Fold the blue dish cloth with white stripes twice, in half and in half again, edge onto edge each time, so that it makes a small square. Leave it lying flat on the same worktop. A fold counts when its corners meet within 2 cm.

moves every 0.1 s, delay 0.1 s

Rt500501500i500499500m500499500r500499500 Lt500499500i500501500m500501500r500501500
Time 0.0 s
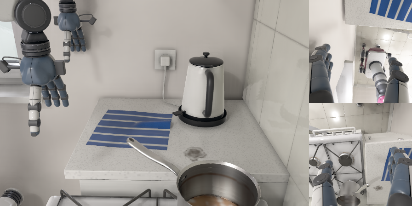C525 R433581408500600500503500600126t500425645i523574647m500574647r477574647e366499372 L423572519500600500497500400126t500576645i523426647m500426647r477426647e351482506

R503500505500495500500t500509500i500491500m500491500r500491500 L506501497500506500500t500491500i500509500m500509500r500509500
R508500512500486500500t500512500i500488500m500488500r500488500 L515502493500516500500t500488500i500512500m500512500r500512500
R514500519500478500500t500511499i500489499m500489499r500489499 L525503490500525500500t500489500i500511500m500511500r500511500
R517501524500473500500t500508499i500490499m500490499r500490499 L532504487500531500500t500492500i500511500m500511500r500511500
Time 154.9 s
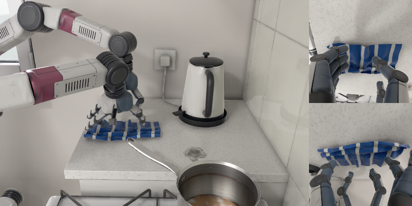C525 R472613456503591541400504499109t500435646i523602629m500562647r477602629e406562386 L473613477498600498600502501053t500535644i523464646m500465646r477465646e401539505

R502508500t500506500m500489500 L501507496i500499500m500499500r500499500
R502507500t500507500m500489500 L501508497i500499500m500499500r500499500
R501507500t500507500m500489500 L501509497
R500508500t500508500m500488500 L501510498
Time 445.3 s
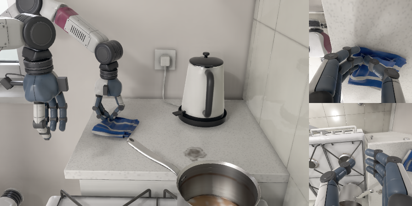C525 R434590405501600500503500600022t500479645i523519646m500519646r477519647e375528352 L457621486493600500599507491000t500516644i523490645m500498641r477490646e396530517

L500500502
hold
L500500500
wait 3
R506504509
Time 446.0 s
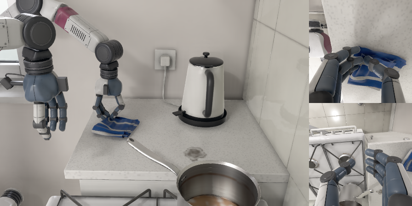C525 R434590405501600500503500600022t500479645i523519646m500519646r477519647e375528352 L457621487493600500599507491000t500516644i523490645m500498641r477490646e396530517

R513508518501501500500
R520512526502502500500
R522514530502502500500
R523515533502502500500
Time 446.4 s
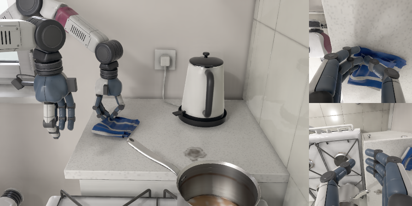C525 R439593412500600501505499600022t500479645i523519646m500519646r477519647e380529358 L457621487493600500599507491000t500516644i523490645m500498641r477490646e396530517

R525516535503502500500
R524517534
R522518532502502499500
R520517531502502499500
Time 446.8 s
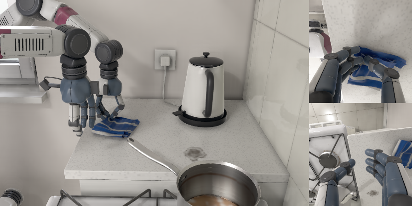C525 R449599426499600504507496600022t500479645i523519646m500519646r477519647e390534372 L457621487493600500599507491000t500516644i523490645m500498641r477490646e396530517

R519517530502502499500
R519518529502501499500
R519519529502501499500
R518519528502502499500
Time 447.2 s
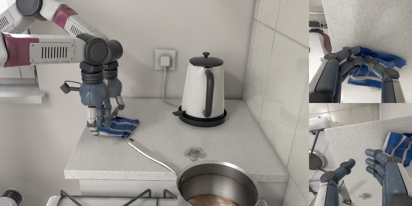C525 R458607439500600506510494599022t500479645i523519646m500519646r477519647e397540385 L457621487493600500599507491000t500516644i523490645m500498641r477490646e396530517

R515518525
R511517519
R508515513501500500500
R504514508
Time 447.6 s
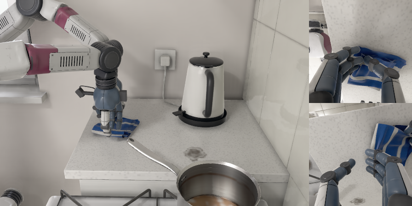C525 R464614449500600508512492599022t500479645i523519646m500519646r477519647e402548396 L457621487493600500599507491000t500516644i523490645m500498641r477490646e396530517

R501513504
R500512502
R500511501
R500509501
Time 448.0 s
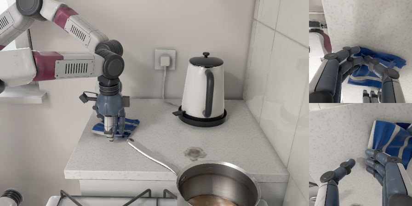C525 R465619452500600509512491599022t500479645i523519646m500519646r477519647e403552398 L457621487493600500599507491000t500516644i523490645m500498641r477490646e396530517

R500506501
hold
hold
hold
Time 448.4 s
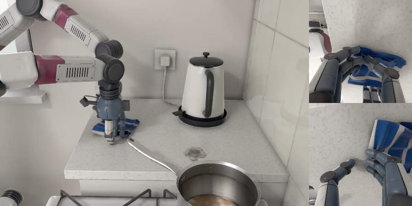C525 R465623452500600509512491599022t500479645i523519646m500519646r477519647e404553398 L457621487493600500599507491000t500516644i523490645m500498641r477490646e396530517

R500501500 L500500501
hold
R500502500 L500500502
L500500503
L501500504
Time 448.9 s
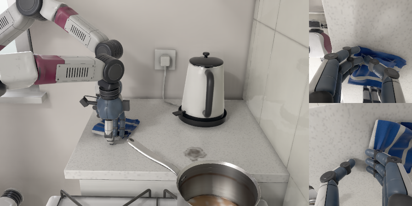C525 R465623452500600509512491599022t500479645i523519646m500519646r477519647e404553398 L457621487493600500599507491000t500516644i523490645m500498641r477490646e396530518

L501500504
L501501504
hold
L500500501
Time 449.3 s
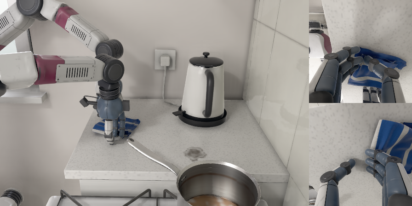C525 R465623452500600509512491599022t500480644i523519646m500519646r477519647e404553398 L457621489493600500599507491000t500516644i523490645m500498641r477490646e396530519

Rt500500501
hold
Rt500499501
R500501500
R500499500
R500496500
R500494500
